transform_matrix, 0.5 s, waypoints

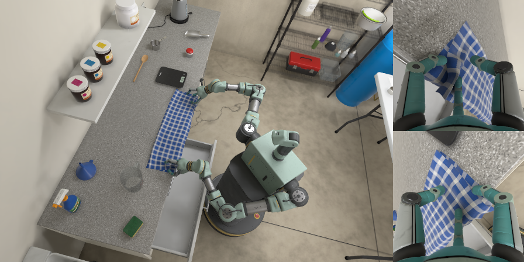R 81 -732 937, 48 -46 -74, -52 53 -67, 60, tips 0 -38 146, 33 19 146, -33 19 147. L 479 -340 937, 52 -62 -59, 39 -44 81, 52, tips 0 35 147, 29 -17 146, -29 -17 147. Camera 765 154 2348, -34 -38 -86, -84 53 10
right matrix: -0.705 -0.518 0.485 0.081 -0.709 0.531 -0.464 -0.732 -0.017 -0.671 -0.742 0.937; gripper: 0.060; thumb: 0.000 -0.038 0.146; index: 0.033 0.019 0.146; middle: -0.033 0.019 0.147
left matrix: 0.764 0.389 0.515 0.479 0.645 -0.439 -0.625 -0.340 -0.016 0.810 -0.586 0.937; gripper: 0.052; thumb: 0.000 0.035 0.147; index: 0.029 -0.017 0.146; middle: -0.029 -0.017 0.147

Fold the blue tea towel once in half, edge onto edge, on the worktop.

right matrix: -0.711 -0.515 0.479 0.080 -0.703 0.535 -0.468 -0.732 -0.016 -0.669 -0.743 0.936; gripper: 0.061; index: 0.033 0.021 0.147
left matrix: 0.763 0.392 0.514 0.479 0.646 -0.439 -0.624 -0.339 -0.019 0.808 -0.588 0.934; gripper: 0.057; thumb: 0.000 0.034 0.147; index: 0.032 -0.024 0.148; middle: -0.030 -0.019 0.147
